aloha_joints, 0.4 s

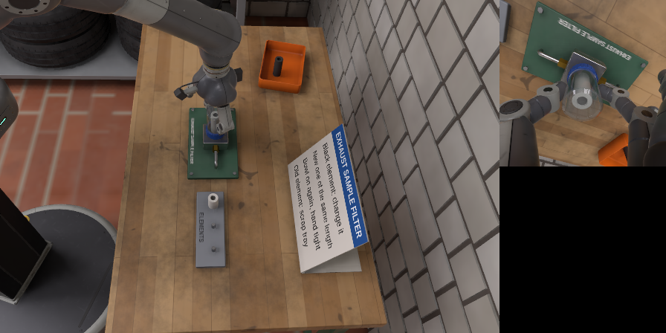R joints -19 48 27 92 -42 54 -90, 535 368 965, 0 0 -100, -68 73 0, 38, tips 0 -32 175, 30 108 170, 0 29 177, -30 109 169. Torso joints 870. Camera 764 -289 1824, -10 53 -84, 95 29 7
[-0.324, 0.844, 0.472, 1.602, -0.737, 0.949, -1.577, 0.25, 0.000, -0.032, 0.175, 0.030, 0.108, 0.170, 0.000, 0.029, 0.177, -0.030, 0.109, 0.169, 0.870]

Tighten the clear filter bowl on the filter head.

[-0.441, 0.806, 0.305, 1.607, -0.554, 0.904, -0.829, 0.15, 0.000, -0.005, 0.165, 0.030, 0.097, 0.175, 0.000, -0.013, 0.159, -0.030, 0.109, 0.170, 0.871]
